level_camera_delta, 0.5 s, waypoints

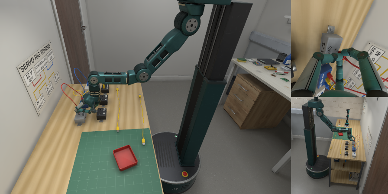R -359 635 726, -68 72 -8, -73 -67 12, 4, tips 0 1 141, 13 7 150, -13 8 150. Base. Camera 701, 3 57 82, 100 -6 0

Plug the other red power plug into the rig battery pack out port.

R500515500500500500513t500500501i465484468m537484466 B500500500
